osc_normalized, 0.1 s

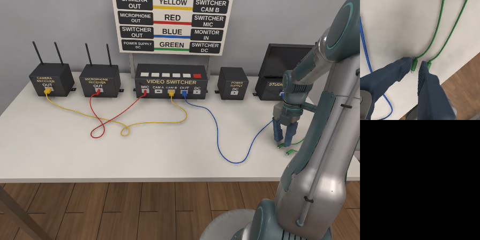R 459 -63 29, -16 -21 -97, -59 -76 26, 21. Base. Camera -204 184 637, 71 19 -68, 31 -95 5

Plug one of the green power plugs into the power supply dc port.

[0.000, -0.001, -0.017, 0.000, 0.000, 0.000, 0.54, 0.000, 0.000, 0.000]
